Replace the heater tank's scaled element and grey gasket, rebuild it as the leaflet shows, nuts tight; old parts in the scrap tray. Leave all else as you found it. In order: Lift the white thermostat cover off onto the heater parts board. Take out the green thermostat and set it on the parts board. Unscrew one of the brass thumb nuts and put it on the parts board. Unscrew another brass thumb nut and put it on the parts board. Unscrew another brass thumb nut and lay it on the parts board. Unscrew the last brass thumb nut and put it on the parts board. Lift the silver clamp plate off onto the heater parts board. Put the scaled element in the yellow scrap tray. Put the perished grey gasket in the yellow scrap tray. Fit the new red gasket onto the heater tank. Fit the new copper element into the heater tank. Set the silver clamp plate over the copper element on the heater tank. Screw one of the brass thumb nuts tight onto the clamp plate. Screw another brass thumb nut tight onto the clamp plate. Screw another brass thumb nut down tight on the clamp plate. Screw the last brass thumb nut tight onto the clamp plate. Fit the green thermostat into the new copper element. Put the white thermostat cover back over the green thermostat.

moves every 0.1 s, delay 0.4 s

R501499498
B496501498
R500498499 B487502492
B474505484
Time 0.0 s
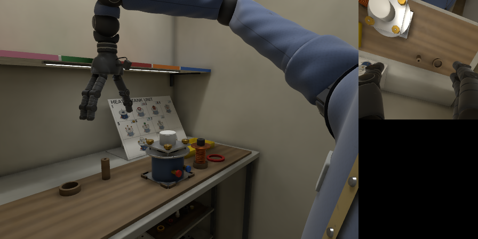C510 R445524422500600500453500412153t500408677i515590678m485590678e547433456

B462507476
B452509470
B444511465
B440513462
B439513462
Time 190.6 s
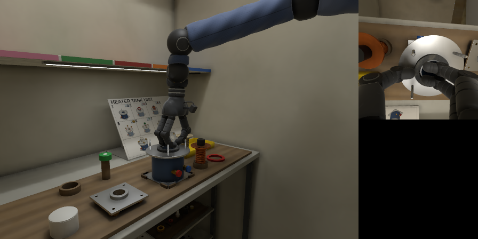C510 R497558436496600496432494426013t500483658i515518660m485518660e602434430

R506468513t500511493i500489493m500488493
R512479528t500510494i500490494m500489494
R517490538
R518496541
R518498541e507501502
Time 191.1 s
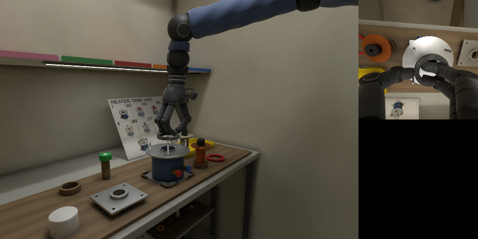C510 R497545437495600497433494426013t500483658i515518661m485518661e604428429

R518497540501500500500
R519496540
R519498541
R518499541
R518499541t500511494i500489494m500488494
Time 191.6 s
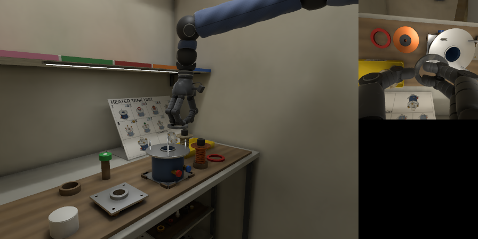C510 R507542458496600496433494426013t500483658i515518661m485518661e611426430

R518498540e494505500
R519497540e491504499
R518497541t500512493i500488493m500487493
R518499541t500511494i500489494m500488493
R518503540
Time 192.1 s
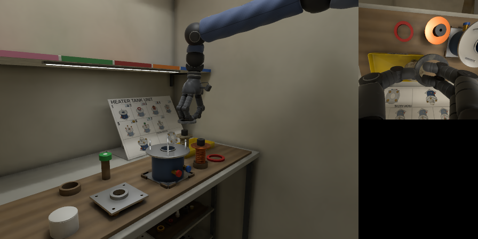C510 R517542481496600496433494426013t500483658i515518661m485517661e613428432

R517509536
R514522529t500513492i500488493m500487492
R509533519t500515491i500486492m500485491
R505541511e486541502
R503544506
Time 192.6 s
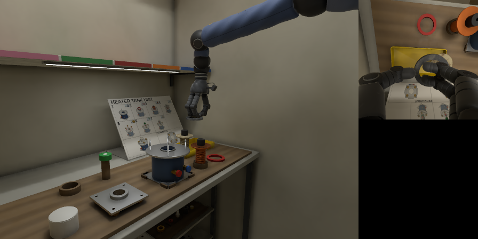C510 R527543504496600495433494426013t500482658i515518661m485517661e609431431

R503546502501500500500
R501543499t500514492i500487493m500486492
R497535494t500515491i500485492m500485491e490537497
R494528491e489531497
R496521491t500514491i500487492
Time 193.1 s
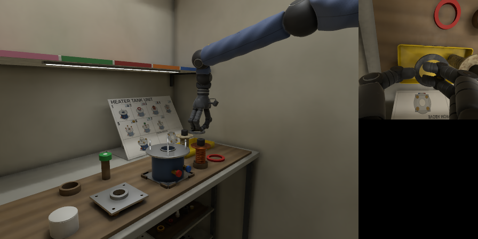C510 R531564513496600496432494426013t500483658i515518660m485517661e603447432

R496513493t500511494i500489494m500488493
hold
R500499497t500510494i500490494m500489493
hold
hold
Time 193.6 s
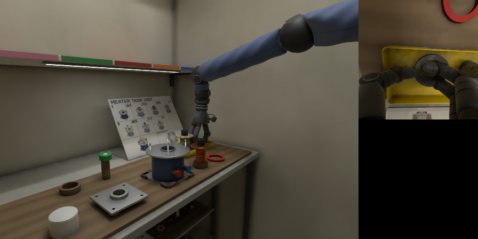C510 R529581511496600496433495426013t500483658i515518661m485517661e600460432

Rt500508496i500492496m500491496
Rt500503499i500497499m500497499
Rt500499500i500501500m500501500
Rt500498500i500502500m500502500
Rt500496500i500504500m500504500
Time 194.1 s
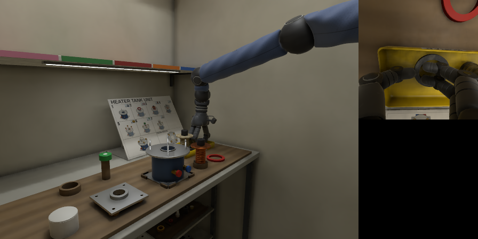C510 R529582511496600497433495426013t500482658i515518660m485517660e601461432

Rt500493500i500506500m500507500
hold
Rm500503499
hold
hold
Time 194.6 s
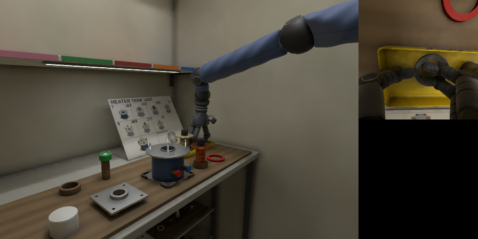C510 R528582511496600497433495426018t500480659i515520661m485520661e601461432

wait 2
R501497498
R502492500
R503486501
R505478503
R507474501
R512474489
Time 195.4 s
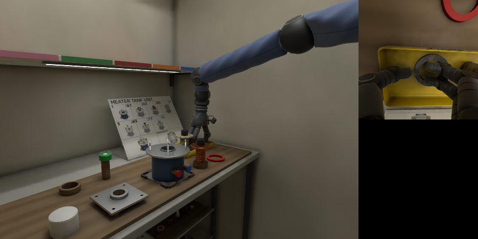C510 R529581511496600496433495426027t500475658i515524661m485524660e601461432

R516477474
R520485464
R522494459
R521498458e541496506
R520499460e535497504
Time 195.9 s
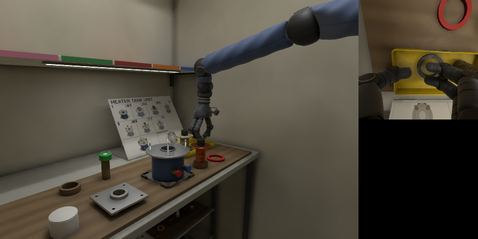C510 R533570509496600497433495426027t500475658i515524661m485524660e607453434

R518501463e529498502
R517503468
R512506476
R508508484
R504508491
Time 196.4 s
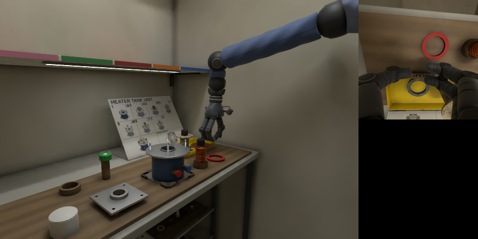C510 R543568488496600498433495426027t500475658i515524661m485524660e634446438

R501505496
hold
hold
R501498498
hold
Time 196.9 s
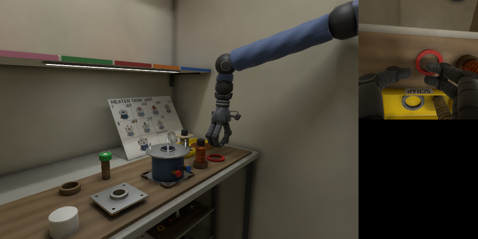C510 R548572480496600497433495426027t500475658i515524661m485524660e644447439

R501500499
R501508498
R502516496
R501519497
R500516498
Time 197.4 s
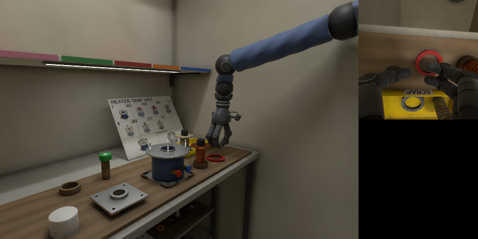C510 R548573479496600497433495426027t500475658i515524661m485524660e644448439

R500512498
R501507498
R501503499
hold
hold
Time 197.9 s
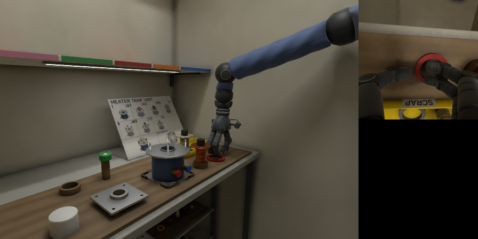C510 R548581479496600496433495426027t500475658i515524661m485524660e643452439

R500498498
Rt500506500i500495499m500496500
Ri500494499m500495500
Rt500506500
Ri500495500m500495500
Rt500502500i500501500m500495500
Rt500502500m500495500
